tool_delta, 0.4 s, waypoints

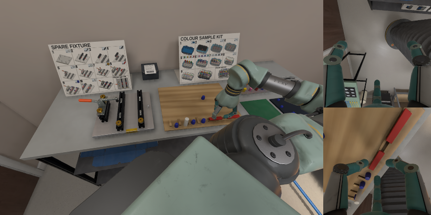R 291 486 382, 0 100 0, 12 0 -99, 48, tips 0 -32 146, 27 16 146, -28 16 146. L -438 225 -94, 0 100 0, 73 0 68, 142, tips 0 82 147, 71 -41 147, -71 -41 147. Base. Head -43 49. Camera 549, 0 75 66, 100 0 0

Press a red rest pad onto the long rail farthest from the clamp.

R499502527500500500499t500500500i500500500m500500500 L500500500500500500500 B500500500
